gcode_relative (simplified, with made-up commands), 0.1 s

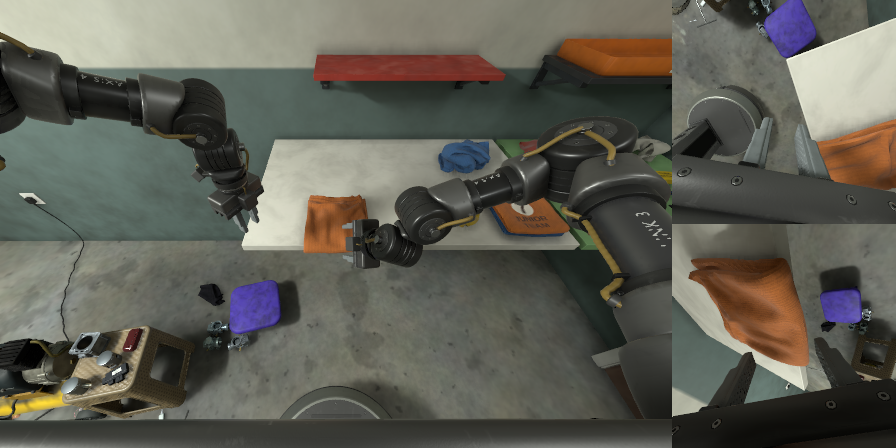R 520 -31 873, 58 40 -71, -77 -2 -64, 71. L 533 220 938, 1 0 -100, 84 -54 1, 28. Base. Head 0 49. Camera 128 1 1393, 66 0 -75, 0 -100 0

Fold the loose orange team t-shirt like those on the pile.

T1 G91 G1 X-1.4 Y5.6 Z-7.8 A1.5 B-2.7 C0.6 S71.1
T2 G91 G1 X-3.1 Y5.5 Z1.6 A-0.1 B0.4 C-2.8 S27.9
